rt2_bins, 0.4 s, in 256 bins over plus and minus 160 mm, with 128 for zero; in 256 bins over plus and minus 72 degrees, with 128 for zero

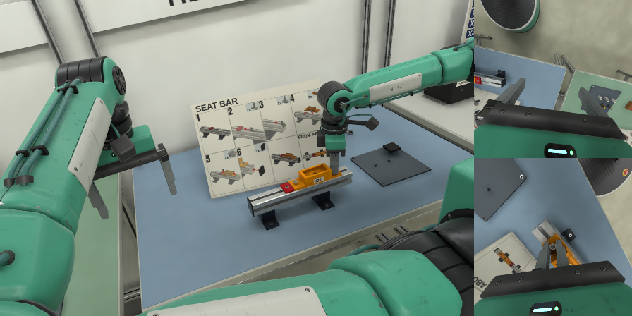R 563 32 961, 0 1 -100, -85 52 0, 13. L 419 533 1179, 0 0 -100, 0 100 0, 110. Base. Camera -79 482 1520, 81 -23 -54, -36 -92 -15

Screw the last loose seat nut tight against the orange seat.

0 128 128 128 128 128 115 255 128 128 128 128 128 128 0 128 128 128
